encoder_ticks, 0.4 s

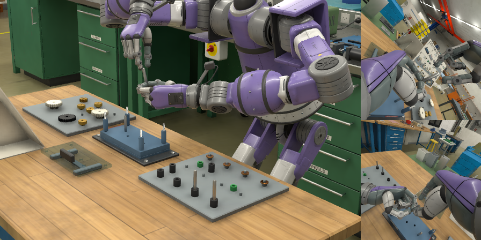R joints 118 34 -67 115 73 -79 59, 487 15 243, -5 23 -97, 91 42 5, 12, tips 15 28 124, 15 66 126, 7 44 74, -10 40 66. L joints 104 61 -100 124 120 18 47, 485 15 183, 1 -100 0, -100 -1 8, 0, tips 18 -36 106, 19 -53 108, 7 -45 63, -10 -43 55. Torso joints 404. Base. Camera 1408 1311 662, -59 -73 -34, -78 63 1
3392,2439,1287,3355,2879,1154,2724,12,15,28,124,15,66,126,7,44,74,-10,40,66,3235,2740,905,3458,3416,2253,2578,0,18,-36,106,19,-53,108,7,-45,63,-10,-43,55,404,0,0,2048

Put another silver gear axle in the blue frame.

3353,2449,1273,3378,2837,1181,2735,12,15,28,125,15,66,126,6,44,75,-10,40,66,3234,2740,905,3458,3415,2253,2578,0,18,-39,105,20,-48,104,7,-45,63,-10,-43,56,404,0,0,2048
